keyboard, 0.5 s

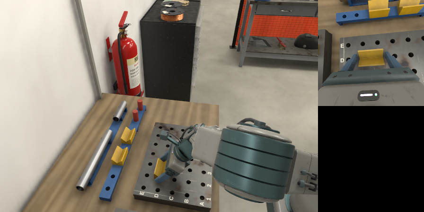R -6 692 496, -55 83 11, 20 0 98, 84. Base. Camera 1597, -1 63 78, 100 2 0

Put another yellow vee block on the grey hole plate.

> a8 r34 w7
